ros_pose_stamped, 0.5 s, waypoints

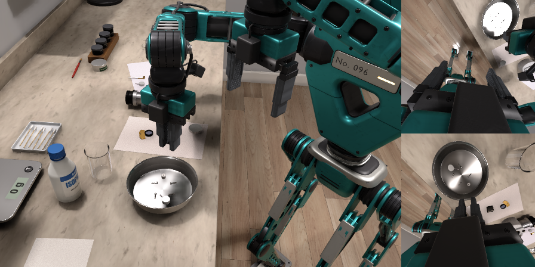R 495 -184 108, 0 1 -100, 37 -93 0, 15. L 407 -48 258, 0 0 -100, 0 -100 0, 94. Camera 830 276 595, -52 -57 -63, -75 66 3
right_pose: {position: {x: 0.4946, y: -0.1843, z: 0.1082}, orientation: {x: -0.982, y: -0.186, z: -0.002, w: 0.003}}
right_gripper: {position: 0.0147}
left_pose: {position: {x: 0.4068, y: -0.0480, z: 0.2577}, orientation: {x: 1.000, y: 0.000, z: 0.000, w: 0.000}}
left_gripper: {position: 0.0940}

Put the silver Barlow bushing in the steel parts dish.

right_pose: {position: {x: 0.4319, y: -0.1903, z: 0.1544}, orientation: {x: -0.983, y: -0.186, z: 0.000, w: 0.002}}
left_pose: {position: {x: 0.4066, y: -0.0481, z: 0.2578}, orientation: {x: 1.000, y: 0.000, z: 0.000, w: 0.000}}
